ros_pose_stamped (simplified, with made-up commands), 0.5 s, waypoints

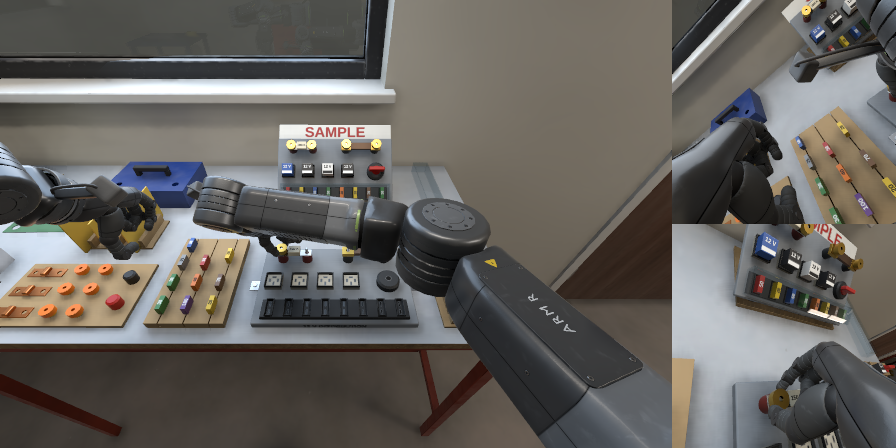R 514 123 57, 0 1 -100, 83 -56 -1, 8, tips 16 31 123, 18 63 125, 6 46 63, -10 43 56, -22 41 51. L 433 333 163, 0 0 -100, -100 1 0, 19, tips 17 -23 107, 17 -71 108, 6 -43 74, -10 -40 66, -21 -39 60. Base. Head 0 40. Camera 104 3 511, 73 0 -68, 0 -100 0
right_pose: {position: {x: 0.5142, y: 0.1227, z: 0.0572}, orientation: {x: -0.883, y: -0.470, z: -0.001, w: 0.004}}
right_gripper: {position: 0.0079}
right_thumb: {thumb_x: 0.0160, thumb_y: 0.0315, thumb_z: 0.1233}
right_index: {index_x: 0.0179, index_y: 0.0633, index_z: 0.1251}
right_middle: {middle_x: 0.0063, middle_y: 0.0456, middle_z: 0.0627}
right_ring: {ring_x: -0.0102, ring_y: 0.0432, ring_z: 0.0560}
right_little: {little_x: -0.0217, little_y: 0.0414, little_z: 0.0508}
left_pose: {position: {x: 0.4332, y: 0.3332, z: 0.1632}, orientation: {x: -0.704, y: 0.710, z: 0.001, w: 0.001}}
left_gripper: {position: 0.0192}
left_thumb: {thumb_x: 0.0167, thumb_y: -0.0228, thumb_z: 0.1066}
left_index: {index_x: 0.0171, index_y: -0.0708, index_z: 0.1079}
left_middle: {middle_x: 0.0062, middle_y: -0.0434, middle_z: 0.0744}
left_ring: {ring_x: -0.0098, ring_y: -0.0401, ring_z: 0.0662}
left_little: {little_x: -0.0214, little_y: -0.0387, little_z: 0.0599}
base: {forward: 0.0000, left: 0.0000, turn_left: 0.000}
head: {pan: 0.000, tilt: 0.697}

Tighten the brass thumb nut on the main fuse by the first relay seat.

right_pose: {position: {x: 0.5143, y: 0.1240, z: 0.0579}, orientation: {x: -0.883, y: -0.470, z: -0.002, w: 0.004}}
right_gripper: {position: 0.0125}
right_thumb: {thumb_x: 0.0159, thumb_y: 0.0288, thumb_z: 0.1237}
right_index: {index_x: 0.0170, index_y: 0.0666, index_z: 0.1256}
right_middle: {middle_x: 0.0063, middle_y: 0.0448, middle_z: 0.0633}
right_ring: {ring_x: -0.0106, ring_y: 0.0427, ring_z: 0.0555}
right_little: {little_x: -0.0213, little_y: 0.0414, little_z: 0.0507}
left_pose: {position: {x: 0.4332, y: 0.3332, z: 0.1631}, orientation: {x: -0.704, y: 0.710, z: 0.001, w: 0.001}}
left_thumb: {thumb_x: 0.0167, thumb_y: -0.0226, thumb_z: 0.1066}
left_index: {index_x: 0.0167, index_y: -0.0701, index_z: 0.1079}
left_middle: {middle_x: 0.0063, middle_y: -0.0435, middle_z: 0.0738}
left_ring: {ring_x: -0.0099, ring_y: -0.0401, ring_z: 0.0659}
left_little: {little_x: -0.0212, little_y: -0.0387, little_z: 0.0599}
base: {forward: 0.0001, left: 0.0001, turn_left: 0.000}
